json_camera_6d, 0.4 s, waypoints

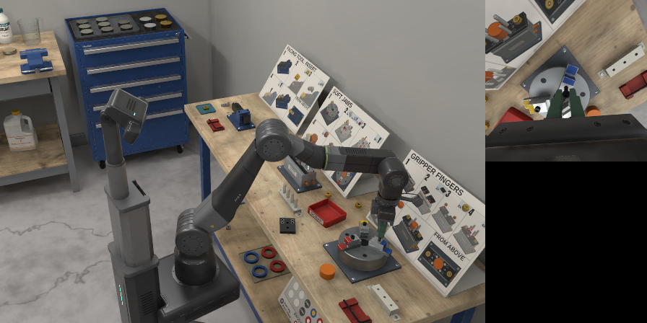R 440 224 1700, -2 83 56, -20 54 -81, 12. Base. Camera 2168, 1 -83 -56
{"arm": {"position": [0.440, 0.224, 1.700], "rotation": [0.979, 0.128, -0.157, -0.201, 0.545, -0.814], "gripper": 0.012}, "base": [0.000, 0.000, 0.000]}

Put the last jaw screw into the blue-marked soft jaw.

{"arm": {"position": [0.440, 0.228, 1.704], "rotation": [0.979, 0.127, -0.157, -0.202, 0.545, -0.814], "gripper": 0.000}, "base": [0.000, 0.000, 0.000]}
